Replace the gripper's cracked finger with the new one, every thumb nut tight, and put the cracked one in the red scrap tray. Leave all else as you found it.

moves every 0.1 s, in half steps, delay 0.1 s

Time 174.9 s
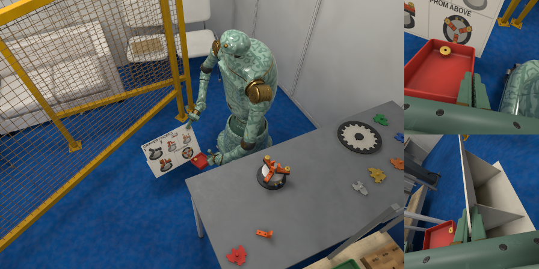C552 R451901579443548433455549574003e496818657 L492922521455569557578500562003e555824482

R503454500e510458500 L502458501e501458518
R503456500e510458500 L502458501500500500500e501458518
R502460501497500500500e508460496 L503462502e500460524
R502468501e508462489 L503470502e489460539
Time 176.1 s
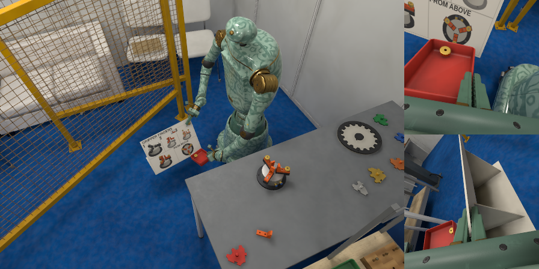C552 R451890579443549434456550575003e499804655 L493910521456569557579499562003e553810492

L452448498495516496500
L439434495494522495500
L430424494492526494500
R498492499498498503500 L428420494491526491500
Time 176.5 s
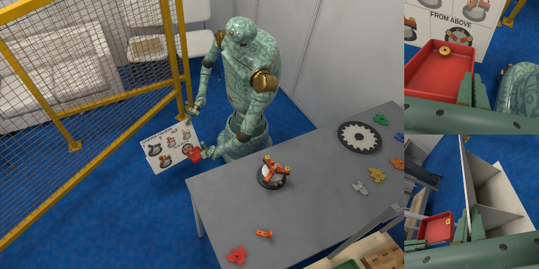C552 R451890579443549434456550575003e499804655 L482900520466573559585498552003e547804482

R496476499498494503500 L431412492493526493500
R493456500499490502500 L443404491495526494500
R487428501500484503500 L459394488498524496500
R480406500500480503500 L478388486501520498500
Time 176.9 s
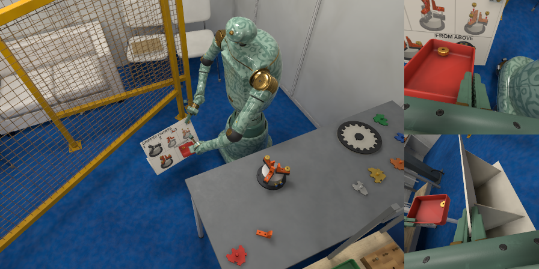C552 R450884579448551431452549573003e497801658 L469881518481578560593495536003e532792474

R476392502501478506500 L496384485504516501500
R477386501501476506500 L507382483509514501500
R477382498499474504500 L520382482510514503500
R477382498500474503500 L527384483513512502500
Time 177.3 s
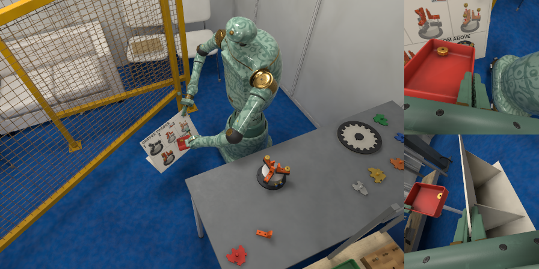C552 R446863580462554424440548564003e490789670 L469858515488576564596494526003e530778461

R477382501502474504500e437398529 L532386483513510502500
R479382502502476504500e448398521 L537384483515508503500
R477382501500476503500e468414521 L542386483515508503500
R481374499499472502500e485426524 L546390484515506503500
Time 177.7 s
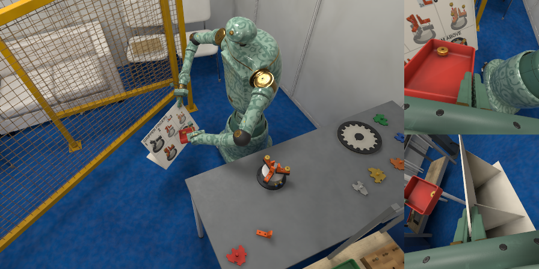C552 R441843581477557421429546554003e478769677 L476835512490570571598494520003e538766449

R477366498498472503500e495440521 L549390484515506503500
R480386500499478504500e501458516 L552392483516506505500
R478382499496478505500e501462513 L552390483516504505500
R478382499496480505500e499464509 L553390482516504505500
